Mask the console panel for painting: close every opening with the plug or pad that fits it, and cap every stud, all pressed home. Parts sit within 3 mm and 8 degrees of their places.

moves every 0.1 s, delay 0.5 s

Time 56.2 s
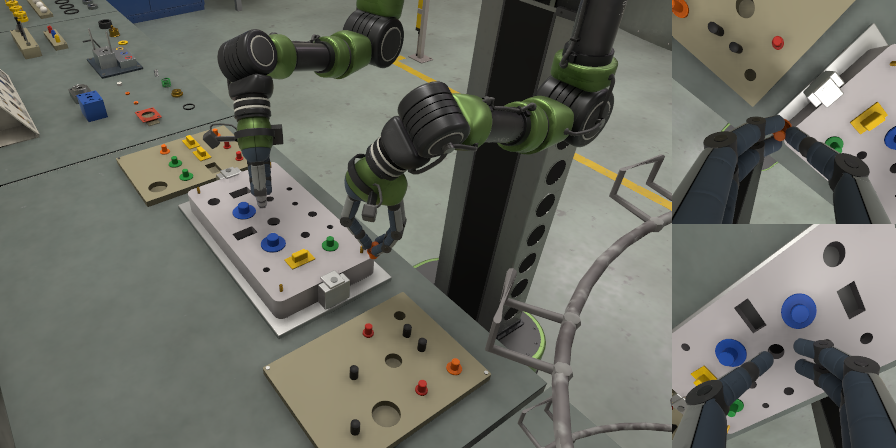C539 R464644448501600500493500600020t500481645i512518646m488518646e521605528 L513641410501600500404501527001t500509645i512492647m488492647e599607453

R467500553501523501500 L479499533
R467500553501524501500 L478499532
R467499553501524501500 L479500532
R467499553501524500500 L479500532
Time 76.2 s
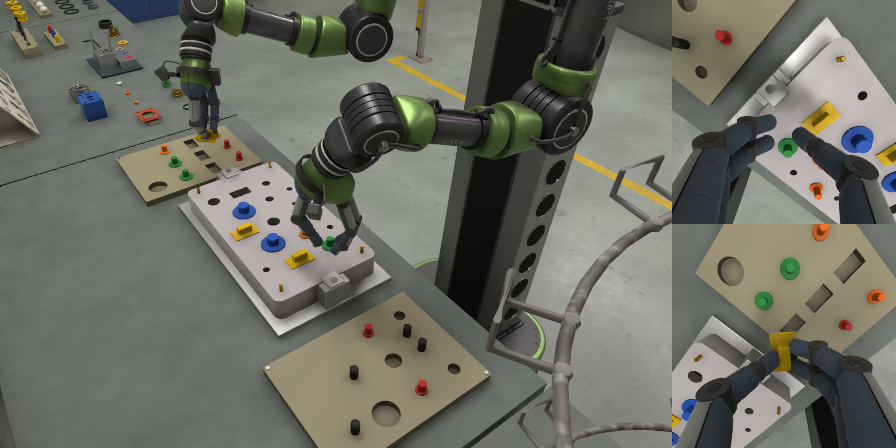C539 R433641494499600501511499599008t500488645i512513646m488513646e516605536 L498644410503600499404503527016t500517646i512484647m488484646e588607446

R523499465499477500500 L518506470
R523499466499477499500 L515509476
R521499469499479500500 L510511484
R518499474500482500500 L506512491
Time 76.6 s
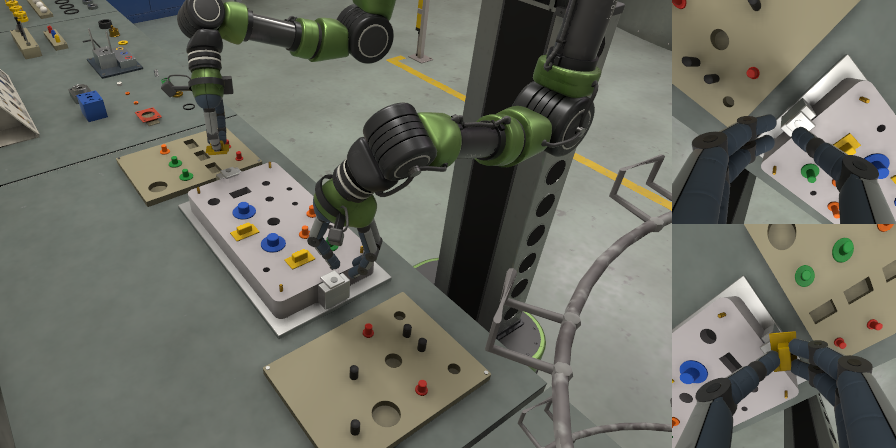C539 R442641481500600500480500598008t500488645i512513646m488513646e515605533 L506645396501600500404501527016t500517646i512484647m488484646e588607444

R512500484500489500500 L503509496
R506499492
hold
hold
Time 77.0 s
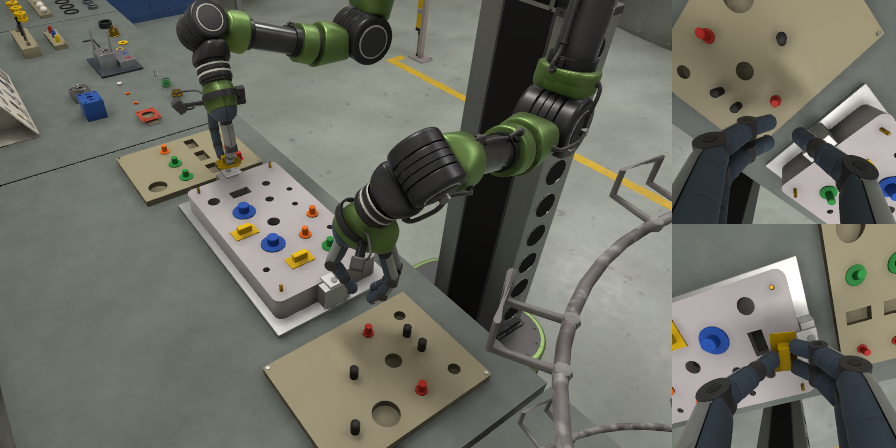C539 R450641469500600500454500589008t500488645i512513646m488513646e513604529 L511647386500600500404500527016t500517646i512484647m488484646e587606442

hold
L501499501500500501500
hold
R501500502
